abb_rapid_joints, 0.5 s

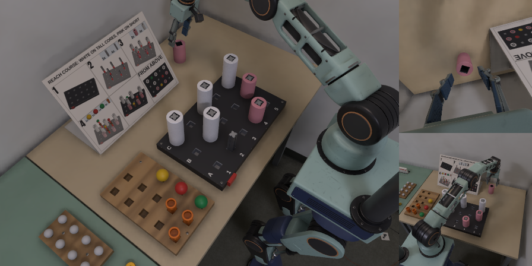R joints 18 67 3 44 2 56 -18, 751 -197 122, 24 0 -97, -1 100 0, 72. Torso joints 400. Camera 84 574 929, 33 -46 -82, -80 -59 0
MoveAbsJ [17.8,66.9,2.8,43.7,1.7,56.4,-18.5], vmax, fine, tool0;
g_MoveTo 72.3;
Set_torso [399.7];

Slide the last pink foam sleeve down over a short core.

MoveAbsJ [17.7,70.3,2.8,42.7,1.7,54.0,-18.7], vmax, fine, tool0;
